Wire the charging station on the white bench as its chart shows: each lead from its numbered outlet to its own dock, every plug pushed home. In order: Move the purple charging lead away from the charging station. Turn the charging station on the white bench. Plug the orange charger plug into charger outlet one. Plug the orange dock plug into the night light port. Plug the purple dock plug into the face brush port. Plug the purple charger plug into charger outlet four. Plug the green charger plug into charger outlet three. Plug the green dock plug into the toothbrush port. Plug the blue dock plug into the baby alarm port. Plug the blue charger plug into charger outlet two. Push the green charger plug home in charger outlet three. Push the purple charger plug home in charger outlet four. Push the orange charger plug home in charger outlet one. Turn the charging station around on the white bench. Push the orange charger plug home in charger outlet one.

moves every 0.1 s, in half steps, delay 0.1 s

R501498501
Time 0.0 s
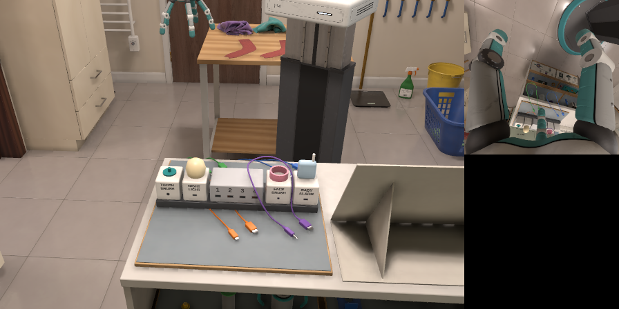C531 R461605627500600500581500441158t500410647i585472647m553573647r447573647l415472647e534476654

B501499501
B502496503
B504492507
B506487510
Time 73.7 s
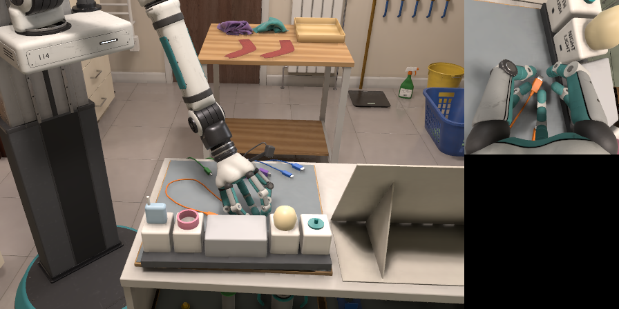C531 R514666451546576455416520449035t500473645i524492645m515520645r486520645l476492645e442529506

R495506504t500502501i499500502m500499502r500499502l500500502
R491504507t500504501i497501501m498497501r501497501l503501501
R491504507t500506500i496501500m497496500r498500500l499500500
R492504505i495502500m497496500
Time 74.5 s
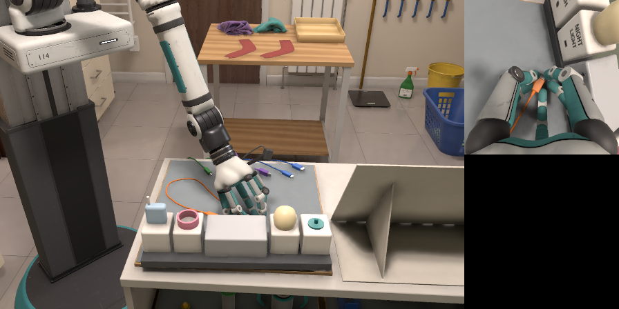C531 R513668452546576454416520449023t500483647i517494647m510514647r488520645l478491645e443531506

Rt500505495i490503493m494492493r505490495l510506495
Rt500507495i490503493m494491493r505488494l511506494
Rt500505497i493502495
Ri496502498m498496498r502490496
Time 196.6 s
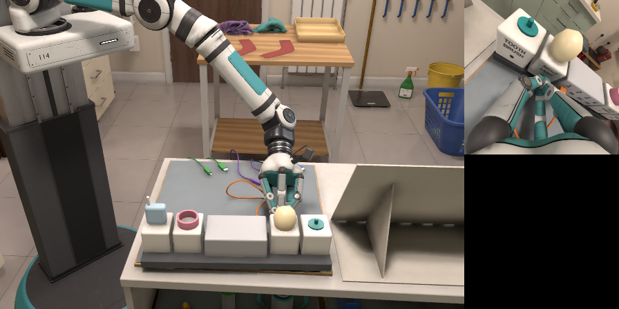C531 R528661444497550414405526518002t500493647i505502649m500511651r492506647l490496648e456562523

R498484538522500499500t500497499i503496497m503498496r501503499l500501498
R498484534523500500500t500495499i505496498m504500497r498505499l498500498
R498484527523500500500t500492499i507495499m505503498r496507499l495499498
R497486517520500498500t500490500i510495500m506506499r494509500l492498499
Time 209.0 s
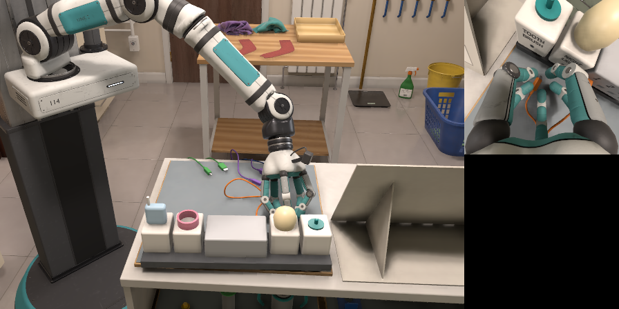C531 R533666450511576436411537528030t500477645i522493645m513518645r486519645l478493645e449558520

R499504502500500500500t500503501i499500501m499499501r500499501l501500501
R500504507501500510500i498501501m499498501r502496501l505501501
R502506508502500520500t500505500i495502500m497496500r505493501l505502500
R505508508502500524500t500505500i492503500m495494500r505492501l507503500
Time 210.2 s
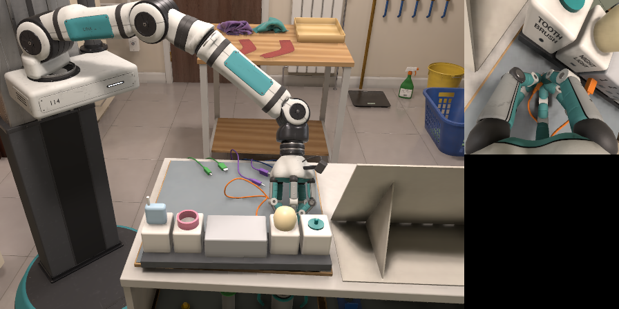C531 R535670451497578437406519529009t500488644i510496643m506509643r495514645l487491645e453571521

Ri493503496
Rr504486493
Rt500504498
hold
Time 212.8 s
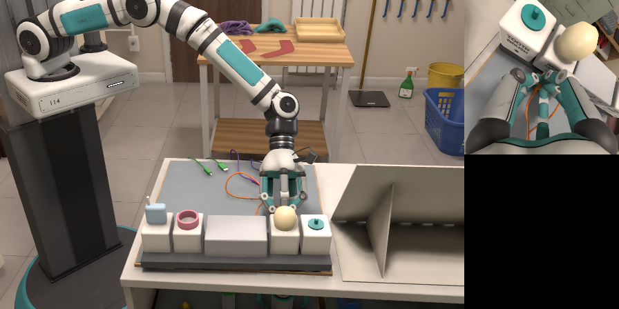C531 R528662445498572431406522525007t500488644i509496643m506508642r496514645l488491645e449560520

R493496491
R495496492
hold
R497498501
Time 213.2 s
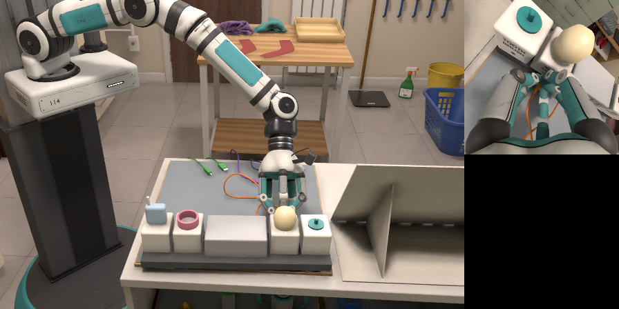C531 R528661443498572431406522525007t500488644i509496643m506508642r496514645l488491645e449560519

hold
hold
hold
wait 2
R498498496
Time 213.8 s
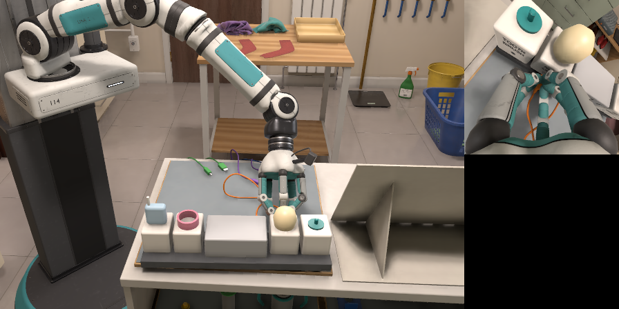C531 R528661444498572431406522525007t500488644i509496643m506508642r496514645l488491645e449560519

R499500495
R499498495
hold
hold
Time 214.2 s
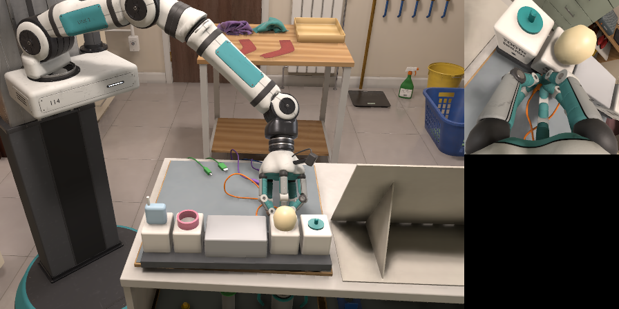C531 R528662443498572431406522525007t500488644i509496643m506508642r496514645l488491645e449561519

hold
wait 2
R497498498
hold
hold
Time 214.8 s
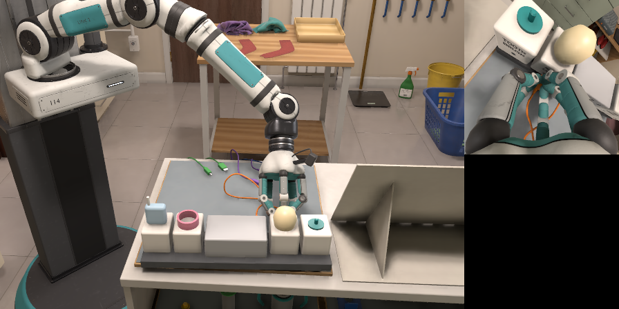C531 R528662443498572431406522525007t500488644i509496643m506508642r496514645l488491645e449561519

R498496499
hold
hold
hold
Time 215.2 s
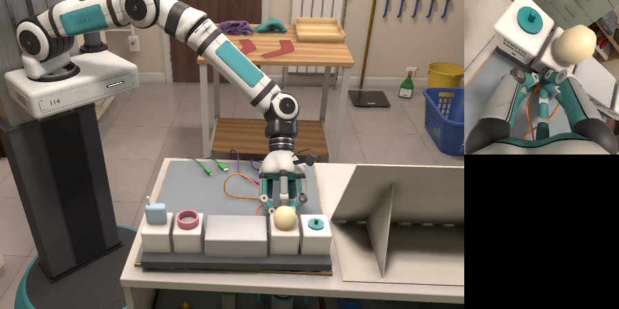C531 R528662443498572431406522525007t500488644i509496643m506508642r496514645l488491645e449561519

hold
R497498498
R498498496
hold
R496496495
hold
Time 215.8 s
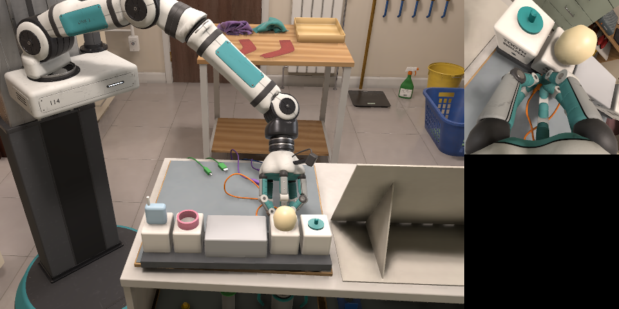C531 R528662443498572431406522525007t500488644i509496643m506508642r496514645l488491645e449561519

hold
hold
R499496495
hold
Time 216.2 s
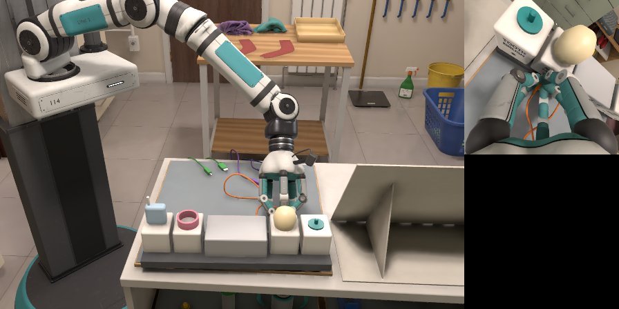C531 R528662443498572431406522525007t500488644i509496643m506508642r496514645l488491645e449561519

hold
hold
R497498501
hold
hold
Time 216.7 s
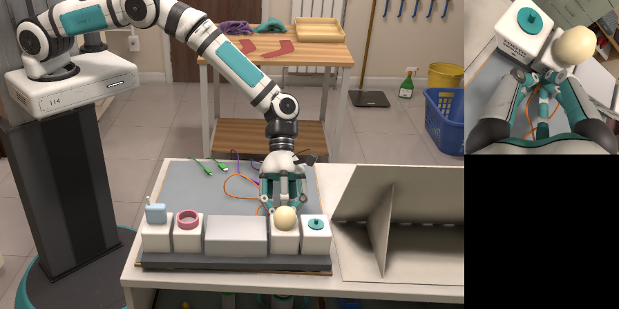C531 R528662443498572431406522525007t500488644i509496643m506508642r496514645l488491645e449561519

hold
hold
hold
hold
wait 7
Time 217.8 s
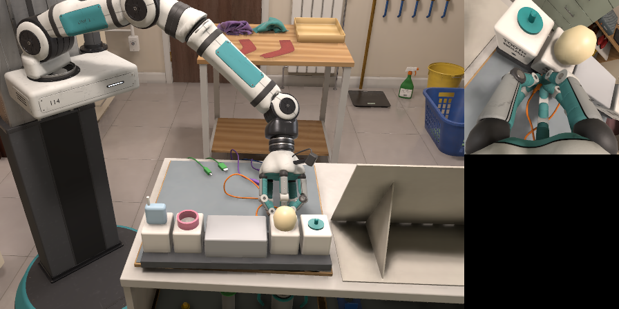C531 R528662443498572431406522525007t500488644i509496643m506508642r496514645l488491645e449561519

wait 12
R497498498
R498498496
hold
hold
hold
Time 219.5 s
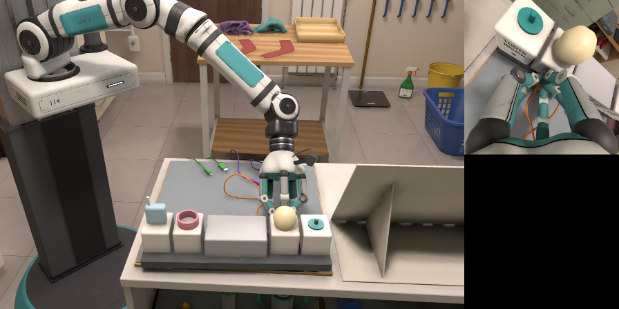C531 R528662443498572431406522525007t500488644i509496643m506508642r496514645l488491645e449561519

R496496495
hold
hold
R498498496
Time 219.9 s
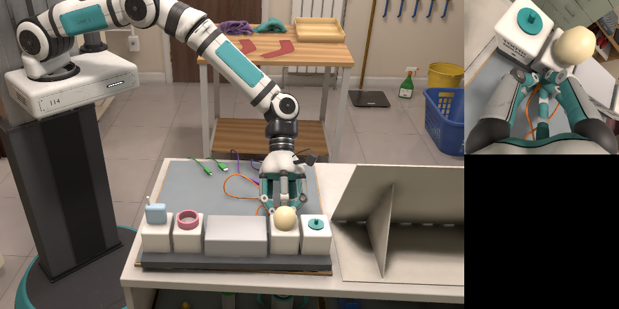C531 R528662443498572431406522525007t500488644i509496643m506508642r496514645l488491645e449561519

hold
hold
R496498495
hold
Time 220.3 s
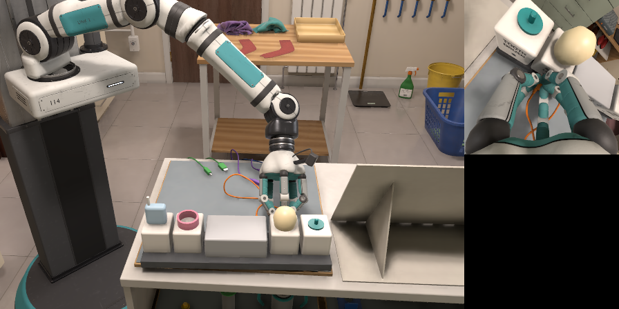C531 R528662443498572431406522525007t500488644i509496643m506508642r496514645l488491645e449561519

hold
hold
R498498503
R498498508t500510494i485506490m491488490r509479486l518512487
Rt500517488i477508481m486480482r514472477l526515478
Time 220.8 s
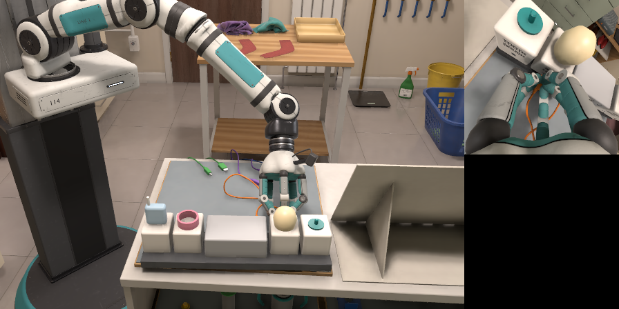C531 R528662443498572431406522525007t500488644i509496643m506508642r496514645l488491645e449561519

Rt500517488i477508480m486480481r514472476l527515477
Ri477508481m485480481r515472476
Rt500516489
hold
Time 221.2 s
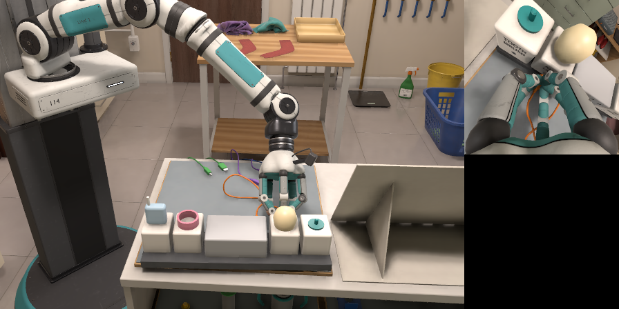C531 R528662444498572431406522525005t500490642i507497641m505507642r497513645l489491644e449561519

hold
hold
Rt500495505i509498506m503504505r495500502l494502503
Rt500497505i509498506m502503505
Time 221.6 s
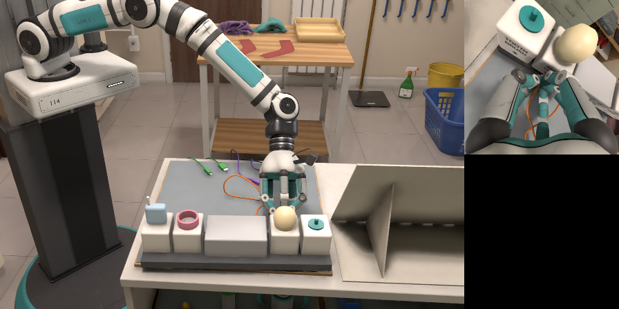C531 R528662444498572431406522525004t500491642i507497641m504506642r496513645l490492644e449561519

Ri508498504m501502504
Rt500504500m499498501
Rt500506500m497496500
Rt500506500m497495501r500498499
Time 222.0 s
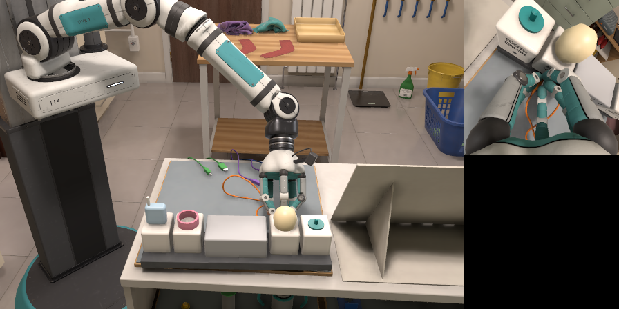C531 R528662444498572431406522525010t500488647i515495646m506509647r491514648l484493647e449561519

Rt500505500m496495502
Rt500507495i490503495m493490494r507488493l511505494
Rt500516488i478507486m486480480r515478483l523509485
Rt500523481i469510475m481473466r520470472l532513474
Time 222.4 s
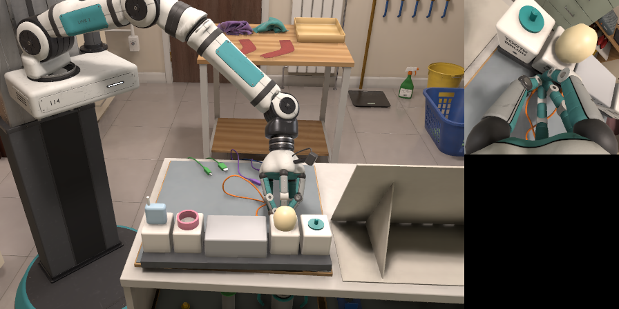C531 R528662444498572431406522525003t500494647i515495646m503505649r492514647l485493646e449561519

Rt500521483i472509477m483476470
Rm484476473
Ri474507479l528514476
R496494500
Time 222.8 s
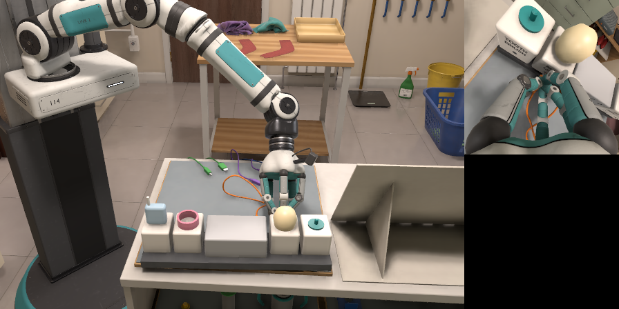C531 R528662444498572431406522525000t500497644i510498643m501504644r494513647l489493645e449561519

R496492500
R497494498
R498496496m485476475
R497496493
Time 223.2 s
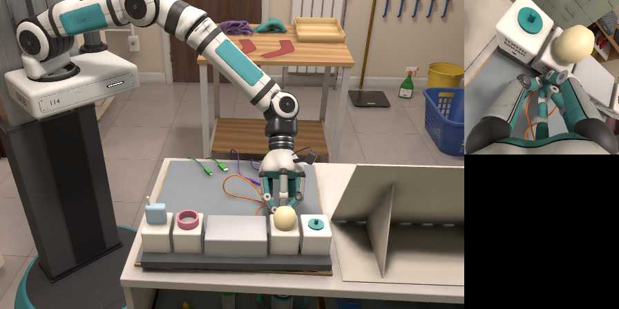C531 R528661444498572431406522525000t500496644i510498643m500504644r494513647l489492645e449560519

R497496493
R497496493
hold
hold
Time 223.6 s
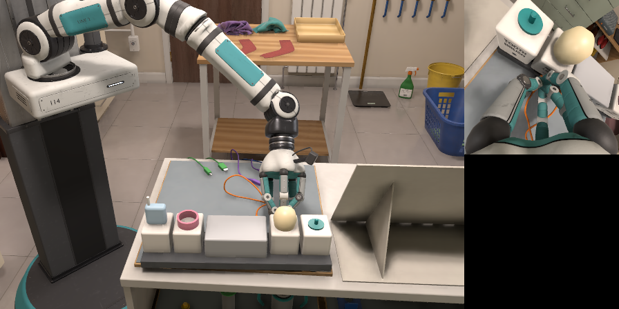C531 R528661444498572431406522525000t500496644i510499643m500504644r493513647l489492645e449560519

R499496502502498501500
R500498512504494500500t500516488i479505484m488480480r516474478l523513481
R505504524507492500500t500513491i482504488m490482485r514477482l520512485
R508512533509490501500t500511492i484503490m492485487r512479484l517511487
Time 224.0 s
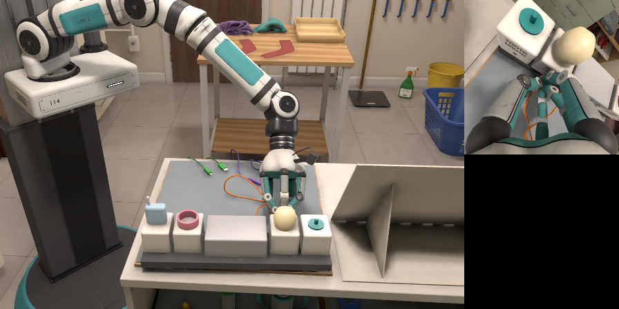C531 R528661444499574432405521524000t500496644i510499643m500504644r493513647l489492645e449560519

R508520533509490501500t500510493i486503491m493486489r511481486l516510489
R504524528507492500500t500509494i487503492m494488490r510482487l514510490
R501524522505494499500t500496502i504497503m505503503r498498500l496503501
R499520513504496500500i500499503
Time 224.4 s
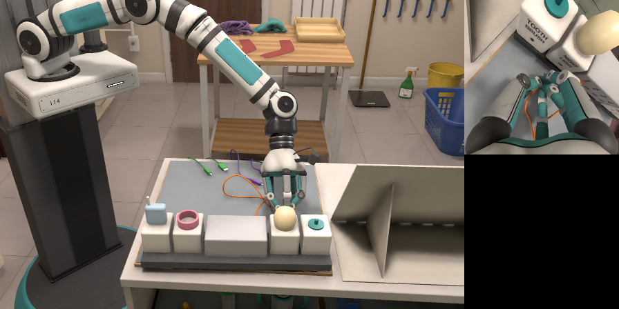C531 R531665451503578437404519518000t500496644i511498644m500503643r493513647l489492645e449559521

R497514505503498499500t500496502l497503501
R497508501i496501500
Ri494502499l498503500
R497498501i493502499r498498500
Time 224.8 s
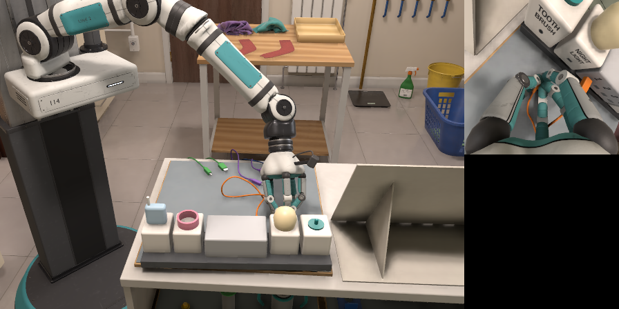C531 R531668453505579438403519517003t500492646i514496648m503505645r494513647l486492646e450560521

Ri492502499
Ri490503501
Rt500504498i489504496m498496498r502492497l504504498
Rt500510495i483505488m493490493r506487492l511506494
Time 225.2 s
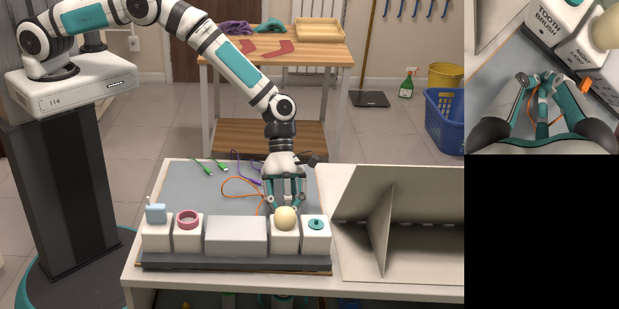C531 R531668453505579439403519517005t500491647i512496651m504506646r493514647l485492646e450560521

Rt500513492i478507481m490486489r510482488l516508490
R496504502i480506484m492487490r509483489l514508491
R497508505t500510494i481506486m493488491
Ri481505487m494489492r508484490l512508493
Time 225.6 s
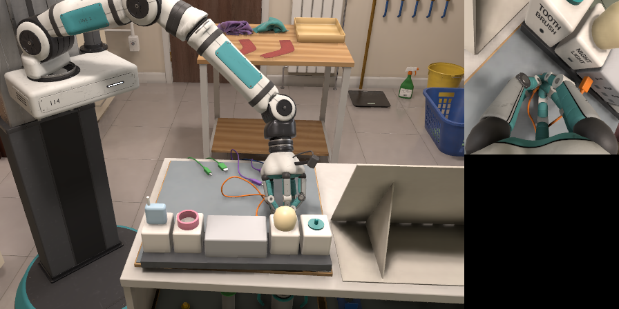C531 R531669453505579439403519517000t500494645i510498648m501503644r494513647l488493645e450560521

R498506503
R498506503i481506487l511508493
Rm493490492r507485490
Rt500508495m494491493l511507493
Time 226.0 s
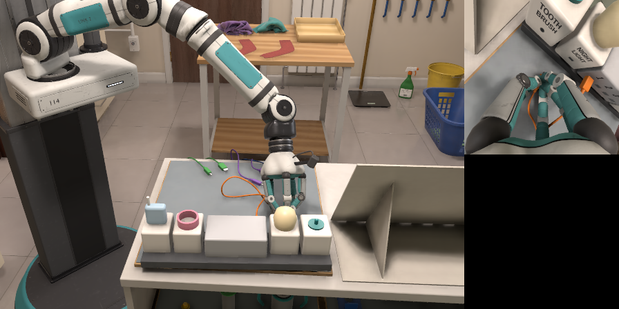C531 R531669453505579438403519517000t500494645i511497649m502503644r495513646l488492645e450561521

R496508502t500502497i489503491m498497496r503490493l506505495
R496510502502498501500t500490500i503499496m507509501r496500498l495502499
R498508499t500482501i512496498m512517503r490508500l488500501
R496504495t500483502i512496499m512518504r489509501l487499502
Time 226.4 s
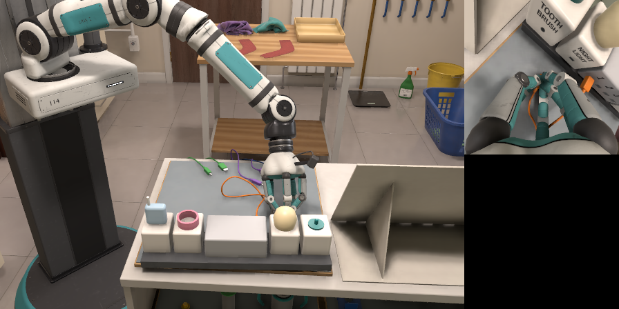C531 R531669453505579438403519517001t500492645i512496647m503503643r496513645l488492644e450561521

R495500492r488510503l487500503
R495496492r489507503l488501504
R496498495r489507503l488501503
Rr490506503l489501503
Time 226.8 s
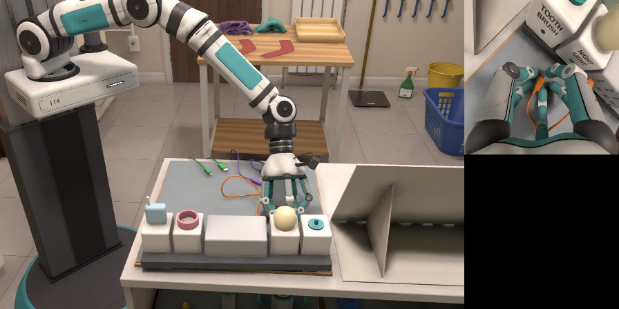C531 R532669452505579439403519516031t500475647i523492646m514520646r488519644l479492645e450561520

Rr491506503l490501503
Rr492506504l490500504
Rr492506504
hold
R495506501l491500504
R493504500500502493500r493507504
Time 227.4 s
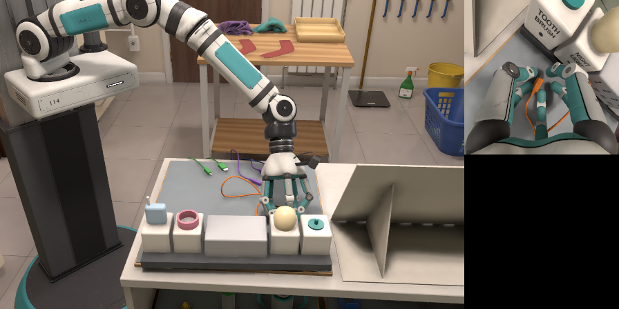C531 R532668452505579439403519516034t500475647i524492646m515520647r485520645l476493646e450561520

R491500499500502484500
R489498498502502480500l491499503
R492498498502500480500t500502500i499501500m499499500r497503502l499500501
R493502500501500487500t500504500i496502500m498497500r503498501l506500499
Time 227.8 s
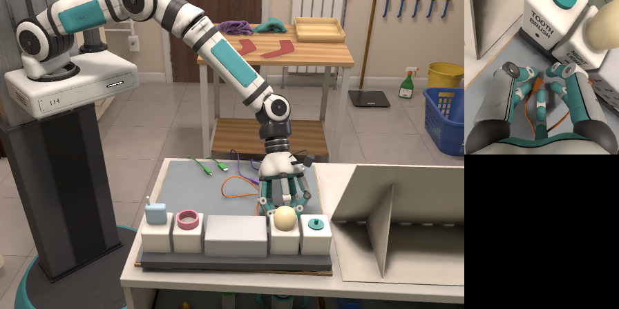C531 R531667451512579439406528518035t500475647i524492646m515520647r484521647l472493648e448556520

R496506502499500497500t500505500m497496500r504495500l509501498
R500508504499500509500t500505500i495501500m497496500r503496500l509501498
R503508507499500518500t500505500i495501500m497496500r499501500l502501499
R502506508498500520500t500505500i495501500m497496500l500501499
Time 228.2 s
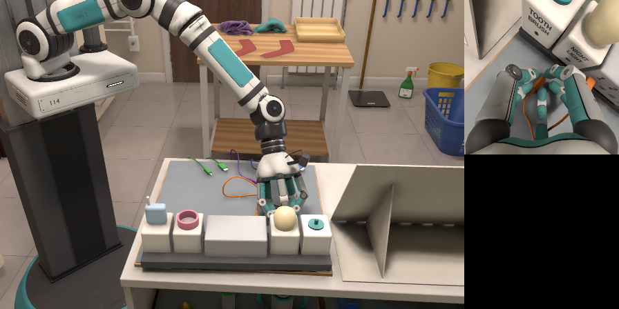C531 R531668452514579440406530518025t500479647i521494647m512517647r489517646l478492647e447556520

R500506507499500518500t500505500i495502500m497496500
R497506505498500511500t500505500i495502500m497495500
Rt500505500i495502500m497495500
R495504501t500505500i495502500m497495500
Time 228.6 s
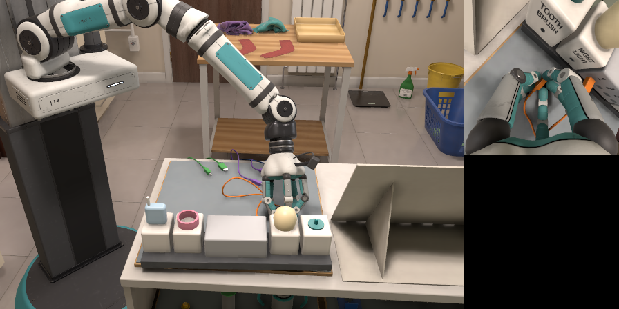C531 R531669453505579439403519517017t500485647i515495647m509513647r491518645l482490645e450561521

Rt500505500i494502500m496495500
Rt500505500i494502499m496495499
Rt500506500i492502501m499499499
Rt500506499i491502500
